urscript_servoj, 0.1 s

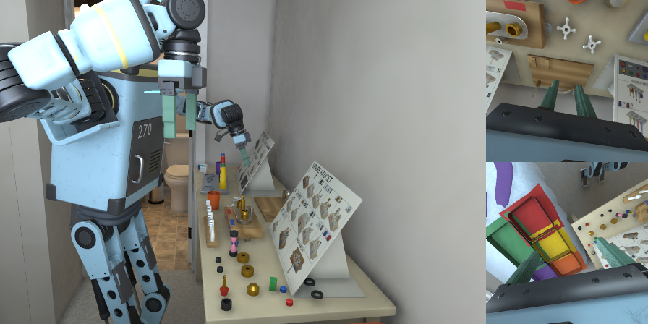R joints 122 77 -84 110 -74 115 -143, 337 -428 1233, 0 0 -100, 0 100 0, 110. L joints 53 70 -51 135 58 -90 71, 365 324 1007, 33 7 -94, -21 98 0, 31. Torso joints 515. Base. Camera 549 -1049 1317, -14 97 -22, 99 15 4
servoj([2.1261, 1.3451, -1.4646, 1.9198, -1.2889, 2.0106, -2.4982]) # right
rq_move(0) # right
servoj([0.9226, 1.2221, -0.8969, 2.3576, 1.0148, -1.5736, 1.2309]) # left
rq_move(182) # left
set_torso([0.515])
set_base([0.000, 0.000, 0.0000])

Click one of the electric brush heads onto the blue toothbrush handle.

servoj([2.1268, 1.3461, -1.4639, 1.9204, -1.2880, 2.0112, -2.4982]) # right
servoj([0.9743, 1.0160, -0.9415, 2.3678, 0.9632, -1.7540, 1.3619]) # left
